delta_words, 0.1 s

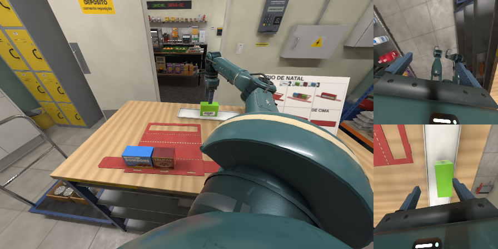R 127 325 671, 0 100 -1, -9 1 100, 80. L -391 267 -75, 0 100 0, 58 0 81, 110. Base. Head -54 38. Camera 458, 0 61 79, 100 0 0

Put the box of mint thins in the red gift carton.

R right 11 down 6 away 23 cw 3 L right 0 B500500500
